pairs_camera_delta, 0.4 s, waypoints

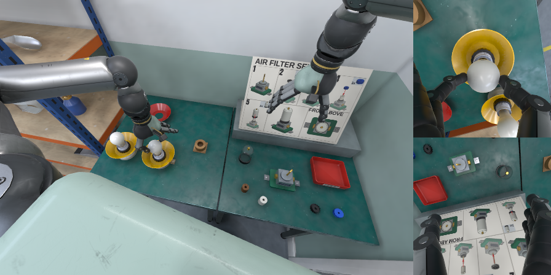R 272 -81 516, 0 57 82, -93 -31 22, 126, tips 0 -75 145, 23 74 147, 0 74 147, -23 74 147. L -205 26 665, 0 57 82, -66 62 -43, 46, tips 0 34 145, 23 -98 133, 0 -30 146, -23 -94 136. Base. Camera 1491, 0 -57 -82

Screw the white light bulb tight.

R: position x=+0 y=+0 z=+0 index index_x=+0 index_y=+0 index_z=+0 middle middle_x=+0 middle_y=+0 middle_z=+0 ring ring_x=+0 ring_y=+0 ring_z=+0 | L: position x=+0 y=+3 z=+3 rotation rx=+0.0 ry=+25.6 rz=+36.9 grip=-15 thumb thumb_x=+0 thumb_y=-6 thumb_z=-1 index index_x=+0 index_y=+0 index_z=+0 middle middle_x=+0 middle_y=+8 middle_z=-1 ring ring_x=+0 ring_y=+0 ring_z=+0 | base forward=+0 left=+0 turn_left=+0.0
